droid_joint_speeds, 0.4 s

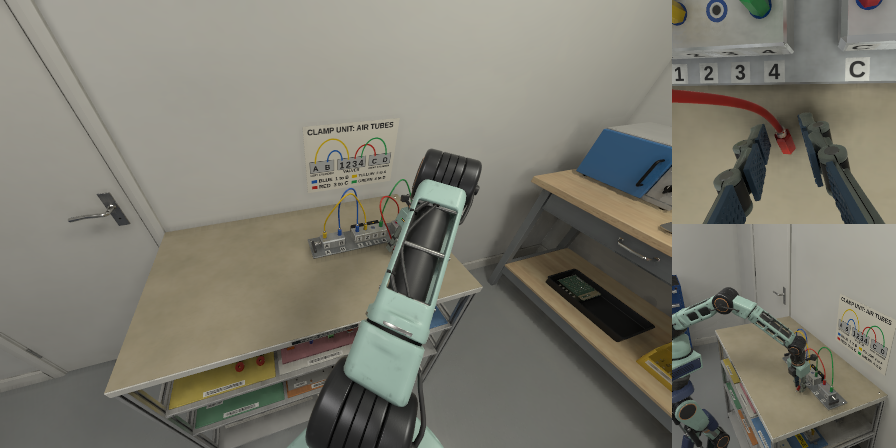R joints 68 56 7 70 12 54 -63, 365 -532 903, 25 11 -96, -14 -98 -14, 32. Torso joints 406. Base. Head -40 39. Camera -14 80 1554, 60 -50 -63, -64 -77 0

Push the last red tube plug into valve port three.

[0.00, 0.00, 0.00, 0.00, 0.00, 0.00, 0.00, 1.00, 0.000, 0.000, 0.000, 0.000, 0.00, 0.00]
